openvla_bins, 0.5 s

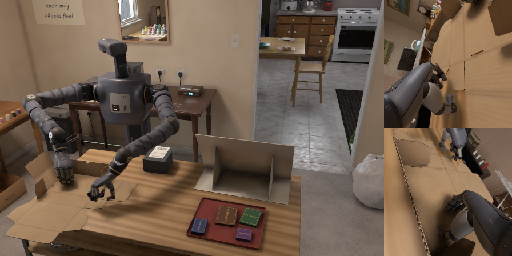R -588 245 1671, 2 90 43, 43 38 -82, 46, tips 12 12 124, 21 71 124, 4 74 124, -12 78 122, -28 80 109. L -387 320 1491, 5 100 5, 96 -6 26, 22, tips 16 -21 106, 17 -73 107, 6 -43 74, -10 -40 66, -22 -39 59. Base. Camera 945, -3 -90 -43

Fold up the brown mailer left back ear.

128 128 128 128 128 128 81 128 128 128 128 128 128 128 128 128 128 128 128 128 128 128 125 143 133 129 128 128 60 128 128 128 128 128 128 128 128 128 128 128 128 128 128 128 128 128 128
